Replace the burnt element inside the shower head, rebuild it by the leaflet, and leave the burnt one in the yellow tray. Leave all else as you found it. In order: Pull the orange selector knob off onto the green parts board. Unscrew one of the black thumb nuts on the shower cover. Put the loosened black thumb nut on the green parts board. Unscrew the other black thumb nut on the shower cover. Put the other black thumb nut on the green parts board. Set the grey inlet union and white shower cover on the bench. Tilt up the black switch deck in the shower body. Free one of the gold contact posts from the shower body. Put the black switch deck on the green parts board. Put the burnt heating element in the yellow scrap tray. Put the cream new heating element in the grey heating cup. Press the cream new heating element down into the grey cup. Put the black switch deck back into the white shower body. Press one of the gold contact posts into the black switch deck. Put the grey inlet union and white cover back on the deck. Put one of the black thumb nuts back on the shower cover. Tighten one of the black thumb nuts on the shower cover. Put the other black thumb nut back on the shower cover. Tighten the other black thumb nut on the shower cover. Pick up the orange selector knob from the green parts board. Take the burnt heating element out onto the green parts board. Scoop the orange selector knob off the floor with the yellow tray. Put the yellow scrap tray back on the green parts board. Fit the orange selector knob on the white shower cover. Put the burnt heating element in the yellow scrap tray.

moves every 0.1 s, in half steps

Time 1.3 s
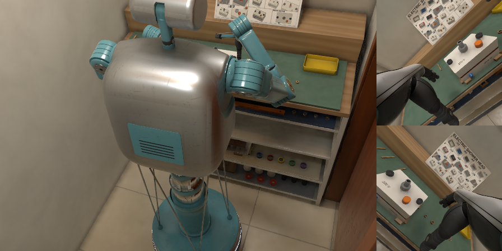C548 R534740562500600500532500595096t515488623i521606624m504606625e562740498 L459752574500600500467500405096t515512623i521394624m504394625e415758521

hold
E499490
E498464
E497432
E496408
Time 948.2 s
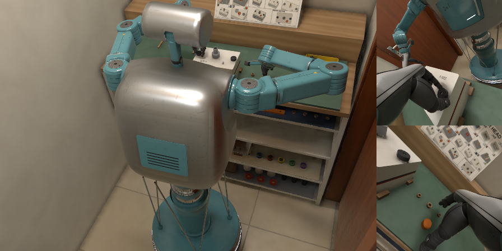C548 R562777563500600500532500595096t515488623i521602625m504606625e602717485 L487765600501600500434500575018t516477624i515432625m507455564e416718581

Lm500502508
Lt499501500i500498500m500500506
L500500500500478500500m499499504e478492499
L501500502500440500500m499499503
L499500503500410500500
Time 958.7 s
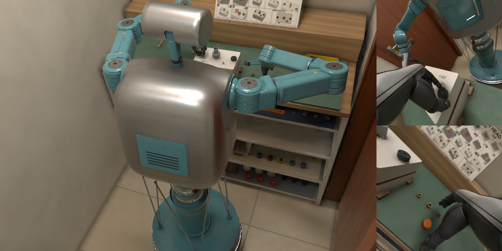C548 R562777563500600500532500595096t515488623i521602625m504606625e602716485 L487765600500600500434500575022t515479624i515427625m506457573e417716580

L500500500502460499500e453492500
L498500501502424499500
L496500500500404500500
L500500500499400498500e418474490
L502500499499404498500
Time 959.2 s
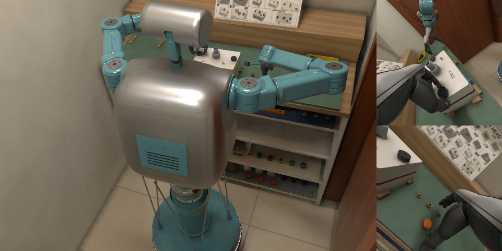C548 R562777563500600500532500595096t515488623i521602625m504606625e602716485 L487765601499600501401499515022t515479624i515428625m506457574e400712579

L499500498499412498500
L499498498499416498500
L499498498499418498500
L499498498499418498500e502488499
L500498500500412500500
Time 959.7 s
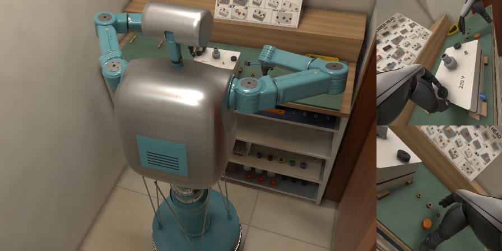C548 R562777563500600500532500595096t515488623i521602625m504606625e602716485 L486765600500600500417499444022t515479624i515428625m506457574e394705578

L500498500502406499500
L502498499502402499500
L502498499500400500500e574496512
L502498499500398500500
L500500500500398500500e593498505
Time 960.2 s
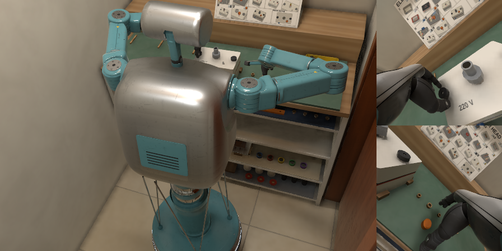C548 R562777563500600500532500595096t515488623i521602625m504606625e602716485 L487764600501600500491500400022t515479624i515428625m506457574e409704580

L500502500501398502500
L500500500499404503500e589500496
L499500498499438503500
hold
hold
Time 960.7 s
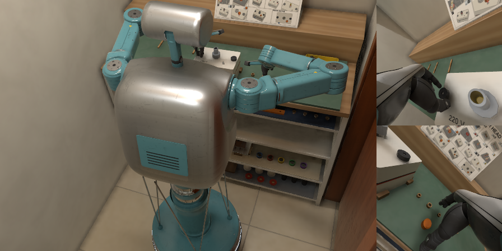C548 R562777563500600500532500595096t515488623i521602625m504606625e602716485 L486764601500600500543500410022t515479624i515428625m506457574e425705580

L500500500500500500500
L502500499
hold
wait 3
L502498499
hold
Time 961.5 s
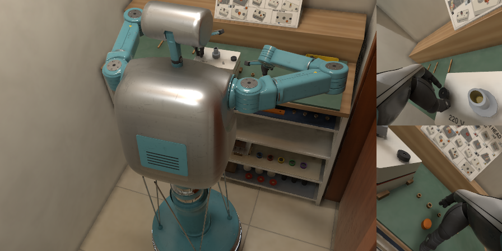C548 R562777563500600500532500595096t515488623i521602625m504606625e602716485 L487764600500600500543500410022t515479624i515428625m506457574e425705580

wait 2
L499500498t500499500
L499502498500502500500t500494499i501504499m500500499
Lt500498500i500501500m500500501
Lt500497500i500502500m500499500
Lt500495499i500505500m500500499
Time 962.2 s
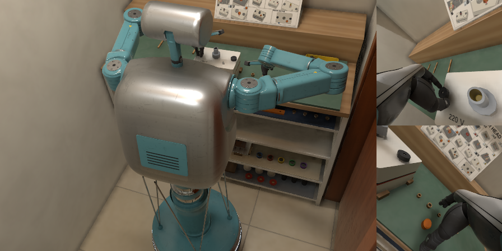C548 R562777563500600500532500595096t515488623i521602625m504606625e602716485 L487764600500600500543500410016t515475624i515431625m506456574e425705580

Lt500499500i500499500m500499500
Lt500496499i500504499m500500499
Lt500503501i500498501m500500501
Lt500498501i500503501
Lt500498501i500497501
Lt500495500
Lt500494500
Lt500496499i500506499
Lt500493498i501512498m500500498
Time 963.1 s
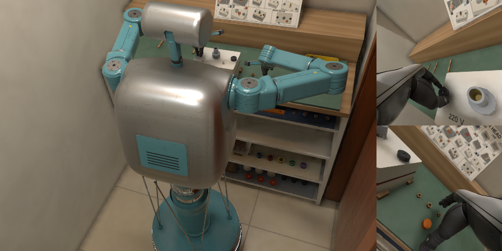C548 R562777563500600500532500595096t515488623i521602625m504606625e602716485 L487764600500600500543500410013t515471625i515430626m506456574e425705580

Lt501489496i502515497m500500497
Lt501488496m500500497
Lm500500497
L500500500500506500500i501511497m500500497
L500500500500528500500m500500497
L500500500500550500500m500500497e457488503
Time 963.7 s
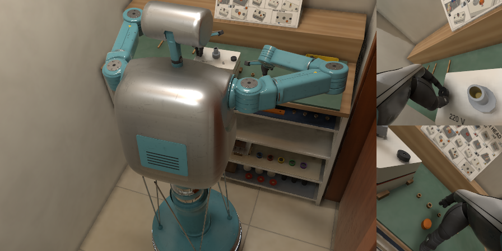C548 R562777563500600500532500595096t515488623i521602625m504606625e602716485 L487764600500600500535500406011t516470624i516433625m506456569e423705580

L498500501500562500500t501492498i501508498m500500497
L498500501500566500500t500495499i501505499m500500497
L500500500500568500500m500499498
L500500500500568500500e439494498
L500500500499566498500
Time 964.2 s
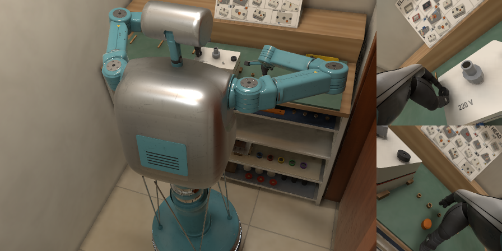C548 R562777563500600500532500595096t515488623i521602625m504606625e602716485 L486764600500600501478501402012t517471624i515433625m506456565e409703580

L501500502497566499500
L501500502500566500500
L500500500500566500500e458500491
L500500500500566500500
L500500500499568498500t497495499m500500501
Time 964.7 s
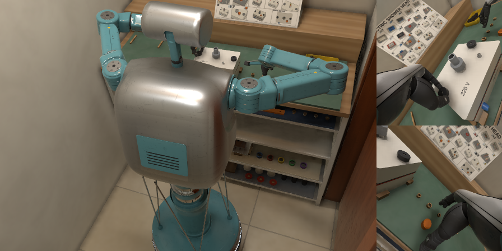C548 R562777563500600500532500595096t515488623i521602625m504606625e602716485 L487764600500600500427500431012t517471624i515433625m506455565e397703578

L501500502499568498500
L501500502500566500500
L503500501500566500500
L499500503500568500500t497493498i501507498
L499502503500568500500t496492498i501508498m500500499
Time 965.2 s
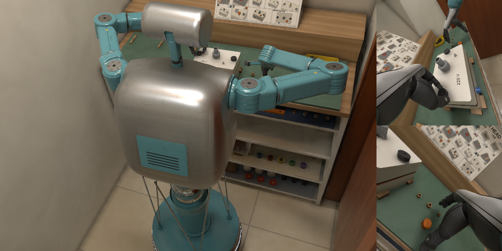C548 R562777563500600500532500595096t515488623i521602625m504606625e602716485 L487764600500600500401500484012t518471625i516433625m506455566e394707578

L499502503500568500500t496490497i501509498m500500498
L500502500501568502500t496490497i501510498e537524509
L501502502501568502500t496489497i502511497m500500498
L501502502501568502500i502513497
L501502502500566500500t494489497i502512497
